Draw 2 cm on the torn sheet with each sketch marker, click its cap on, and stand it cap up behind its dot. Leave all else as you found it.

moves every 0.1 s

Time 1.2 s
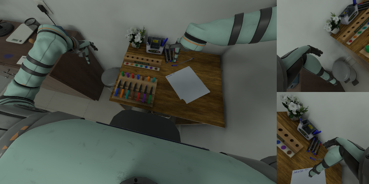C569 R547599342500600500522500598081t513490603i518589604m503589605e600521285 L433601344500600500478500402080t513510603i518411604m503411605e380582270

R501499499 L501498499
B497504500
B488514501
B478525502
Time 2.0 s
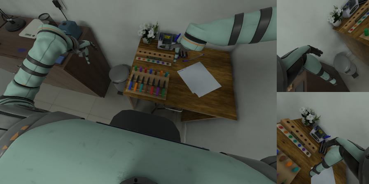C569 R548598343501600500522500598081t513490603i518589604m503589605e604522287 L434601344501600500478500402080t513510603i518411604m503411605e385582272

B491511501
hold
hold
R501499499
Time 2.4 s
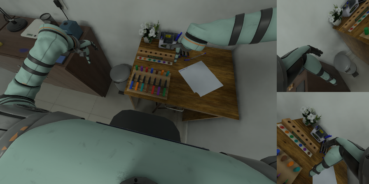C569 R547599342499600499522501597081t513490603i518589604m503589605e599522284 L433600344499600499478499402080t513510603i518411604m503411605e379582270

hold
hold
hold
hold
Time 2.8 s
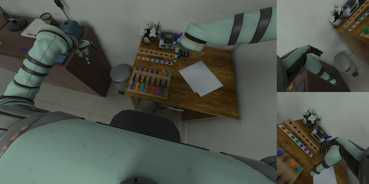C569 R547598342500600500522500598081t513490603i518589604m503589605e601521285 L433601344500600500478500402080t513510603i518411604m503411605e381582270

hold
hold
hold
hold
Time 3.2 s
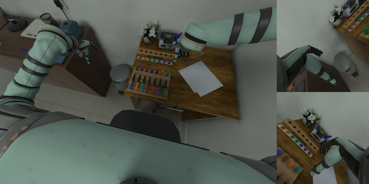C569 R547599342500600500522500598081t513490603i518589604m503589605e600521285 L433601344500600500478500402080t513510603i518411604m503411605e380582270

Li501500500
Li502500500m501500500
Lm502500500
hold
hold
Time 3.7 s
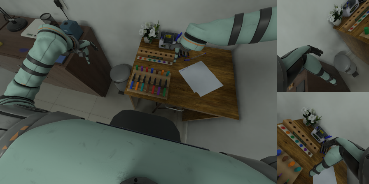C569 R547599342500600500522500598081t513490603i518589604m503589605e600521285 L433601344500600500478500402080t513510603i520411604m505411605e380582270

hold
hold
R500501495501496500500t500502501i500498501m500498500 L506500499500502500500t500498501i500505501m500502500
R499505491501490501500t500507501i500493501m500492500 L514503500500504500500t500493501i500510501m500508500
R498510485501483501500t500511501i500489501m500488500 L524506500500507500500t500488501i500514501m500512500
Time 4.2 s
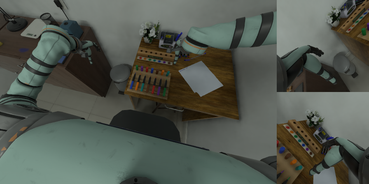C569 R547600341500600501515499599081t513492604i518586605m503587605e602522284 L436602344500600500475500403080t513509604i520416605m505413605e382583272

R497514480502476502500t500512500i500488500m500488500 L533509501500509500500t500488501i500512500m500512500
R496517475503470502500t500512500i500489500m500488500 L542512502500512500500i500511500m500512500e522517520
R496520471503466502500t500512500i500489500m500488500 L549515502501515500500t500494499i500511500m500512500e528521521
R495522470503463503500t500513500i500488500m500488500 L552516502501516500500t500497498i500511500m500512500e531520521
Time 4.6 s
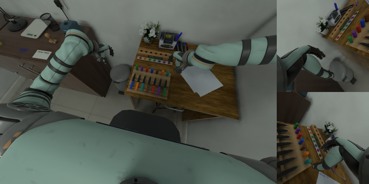C569 R544609329496600504465495593049t513508605i518570606m503570605e611528278 L456609345499600500455500411051t513495605i520433606m505430605e390589280

R494522470503463503500t500513500i500489500m500488500e518517485 L552516502500516499500t500493499i500511500m500512500e533518521
R495521470503463503500t500511500i500488500m500488500e514519487 L552516502500515499500t500489500i500506500m500507500
R495522470503463503500t500510500i500494500m500490500e509513492 L552516502501515499500t500488500i500504500m500505500
R494522472503465503500t500503500i500494500m500495500 L549516502501515499500t500492500m500501500
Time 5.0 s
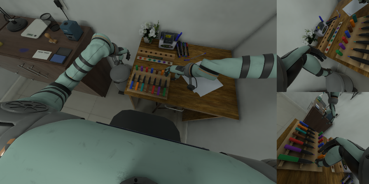C569 R541619317490599505421489560024t513521605i518558606m503557605e617535272 L479617347500600500436500424032t513485605i520441606m505439605e405596289

R494522474503467503500t500503500i500496500m500497500 L544517502500514499500t500494499i500506499m500506499
R495520479502473502500t500502499i500497499 L534516502500511499500t500499500i500501500m500502500
R497517484501480501500t501510498i500493498m500496499 L524514501500507499500t500498500i500501500
R498513489501487501500t500501500i500499500m500499500 L514510500501504499500t501488498i500504499m500505499
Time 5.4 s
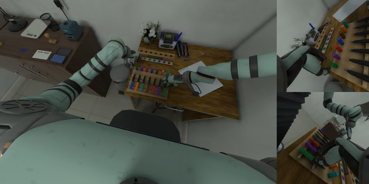C569 R540627309486599504406485529017t513524604i518554605m503554605e611533278 L492623348500600499426500433026t513482604i520443605m505442605e416599293

R498509494500494500500t500506499i500496499m500498499 L506506499501502500500t500499500i500499500m500499500
R499504497500498500500t499497501i500502501m500501500 L502502498t499500500m500499500
L500500499t499504501
Ri500503501 Li500498500
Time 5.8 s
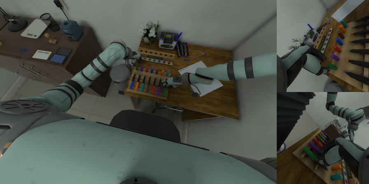C569 R539630307485599504404484524016t513525604i518553605m503554605e609534280 L494625348500600500424500435024t513479604i520443605m505442605e417600293

hold
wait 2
L499497499
R499497498 L499496498
hold
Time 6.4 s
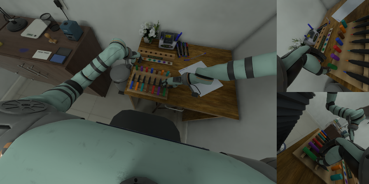C569 R539630307485599504404484524017t512524604i518554605m503554605e609534280 L494625348500600500424500434025t513480605i520442605m505442605e417600293

hold
hold
R500501499
R500503499
R499506499
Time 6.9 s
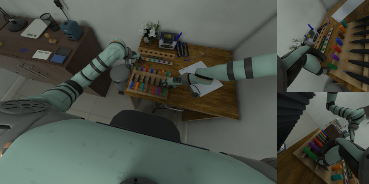C569 R539631307485599504404484524017t512524604i518554605m503554605e609535280 L494625348500600500424500434025t513480605i520442605m505442605e417600293

R499509500
R499510500500500499500
R499509499
R499507499
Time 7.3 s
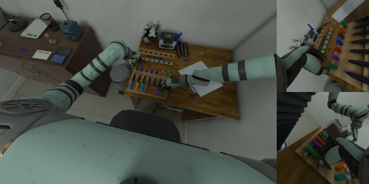C569 R539635307486599504404485524017t512524604i518554605m503554605e609539281 L494625348500600500424500434025t513480605i520442605m505442605e417600293

R500504499
R500501499
hold
hold
Rt500503500i500497500m500498500 L500499499
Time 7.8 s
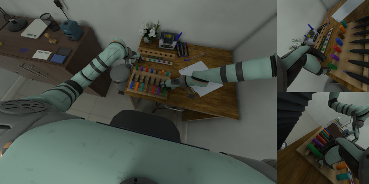C569 R539637307486599504404485524017t512524604i518554605m503554605e609540281 L494625348500600500424500434025t513480605i520442605m505442605e417600293

Rt500506500i500495500m500496500 L500500499
Ri500495500m500496500
Rt500501500i500494500m500496500
Rt501504499i500497499m500500499 L500500499
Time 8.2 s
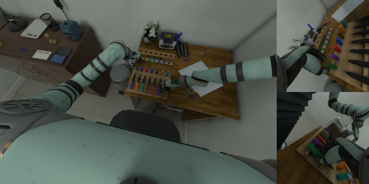C569 R539637307486599504404485524012t512527605i518551606m503551605e609540281 L494625348500600500424500434025t513480605i520442605m505442605e417600293

Rt501508497i500495498m500499499
R500496499t502514496i499494497m500498499
R500493499t501513496i499493497m500497499
R500488499i499492497
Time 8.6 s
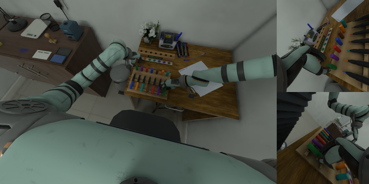C569 R539636307486599504404485524010t513528604i518551605m503552605e609539281 L494626348500600500424500435025t513480605i520442605m505442605e417600293

R500483499500501500500m500496498
R503479502498503502500
R507477506495505503500
R513478511490509506500
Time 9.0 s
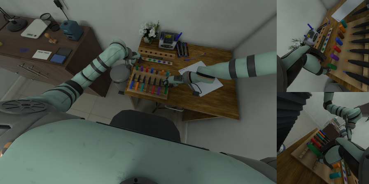C569 R540627309483599501406484528010t512528604i517551605m503551605e609531280 L494626348500600500424500435025t513480605i520442605m505442605e417600293

R520480517486514508500
R527484520483517510500
R533489520481519511500
R536494517481519511500e508508495
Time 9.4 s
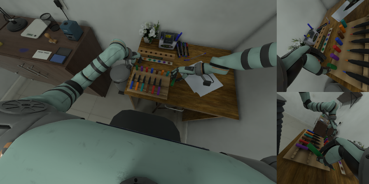C569 R552620317467593483419481555010t512528604i517551605m503551605e607524280 L494626348500600500424500434025t513480605i520442605m505442605e417600293

R538497513482518511500e516516489
R541501509483518511500e518521487
R542504506483518510500e515522489
R541506506484517509500e513524490 L499499499
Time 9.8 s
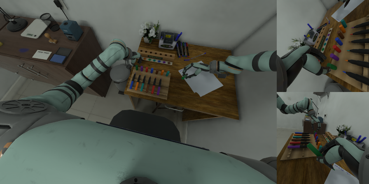C569 R569620321446579471440488579010t512528604i517551605m503551605e614532274 L494626347500600500424500434025t513480605i520442605m505442605e417600293

R538507506485515509500e510525491
R532507504488513507500e508524493
R524506503491510505500e505519495
R514504502495506503500e502514498
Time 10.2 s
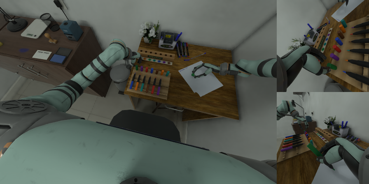C569 R583624324432566469457499590010t512528604i517551605m503551605e618541271 L493626347500600500424500434025t513480605i520442605m505442605e417600293

R505503501498503501500
R501501500
R499499499
hold
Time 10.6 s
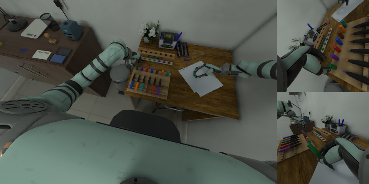C569 R585625324430565469460500592010t512528604i517551605m503551605e618543270 L494626347500600500424500434025t513480605i520442605m505442605e417600293

hold
R499501498 L500500500
R499504498 L499503500
R498505498 L499507499
R497505498 L499509499500500499500
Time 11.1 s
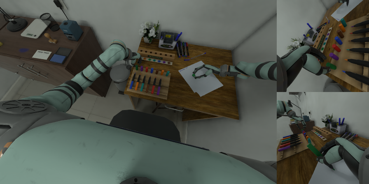C569 R584627324430565469460500591010t512528604i517551605m503551605e618544271 L494628348500600500424500435025t513480605i520442605m505442605e417601292

R496504498 L498510499
R495503497 L499510499
R494501496 L499508499
R493499496 L499505499
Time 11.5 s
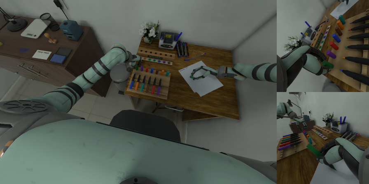C569 R582629323430565469460500592010t512528604i517551605m503551604e618545271 L493632348501600500424500435025t513480605i520442605m505442605e417602290

R492498496
R492498496
R492498496
R493498496
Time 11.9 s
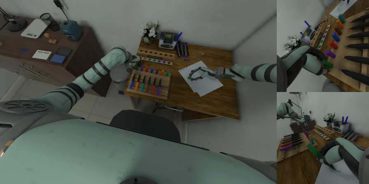C569 R579629321430565469460500592010t512528604i517551605m503551604e618544270 L493633348500600500424501435025t513480605i520442605m505442605e417603290

R495495497
R497491498
R499487499
R499485499
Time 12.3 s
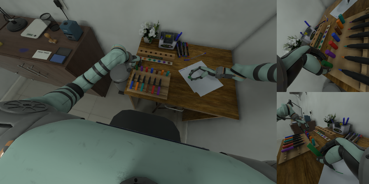C569 R578626321430565469460500592010t512528604i517551605m503551604e619541270 L493633348501600500424501435025t513480605i520442605m505442605e417603290

R499490499
hold
hold
R496495503501501502500 Lt500496500i500502500m500502500
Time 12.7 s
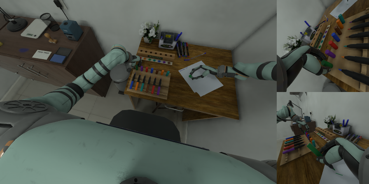C569 R578624321430565469460500592010t512528604i517551605m503551604e619539269 L493633348501600500424501435025t513480605i520442605m505442605e417603290

R491492508503503503500 Lt500494500i500504500m500505500
R484488516505506506500 Li500504500
R477483524507509509500 Lt500495500i500504500m500505500
R471479529509512512500 Lt500495500i500504500m500505500
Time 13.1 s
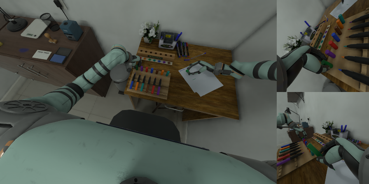C569 R571619328423560480468490594010t512528604i517551605m503551604e619541269 L493633348501600500424501435015t513474605i520446605m505447605e417603290

R466476533509515514500t500512496m501497499 Lt500495500i500504500m500505500
R464474535508517517500 L499497500t500500499i500505500m500499500
R463474535506519520500 L499494499t500500499i500503500m500499499
R464475532503522522500e494534500 L499491499t500494498i500501499m500503498
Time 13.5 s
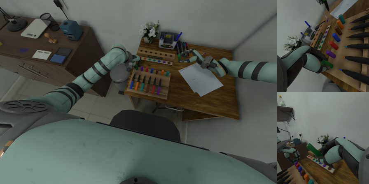C569 R557609343410543503491476597010t512528604i517551605m504552605e619550270 L493632348501600500424501435012t513473605i520449606m505448606e417602290

R467476527500524524500e493538498 L499488499t501488497i499502498m500506498
R473480520497524524500e492541496 L500485499t501491498i500501499m500504499
R478484513494523523500e490539496 L501483499t501491498i499503499m500504499
R483487508492521522500e489532497 L502480500i499504499m500505499
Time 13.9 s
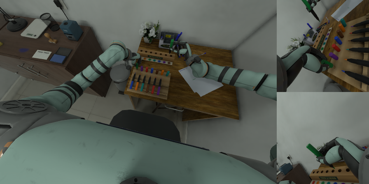C569 R543598356408508538536485592010t511528604i517551605m504552605e616566268 L494626348501600500424501435010t513471604i520448605m506449605e417601292

R486490503490520523500e488527499 L503479499
R489492498488522526500e487527499 L506477498
R492494494484525529500 L507475498
R495497489481526531500t503511497 L508473498e509492513
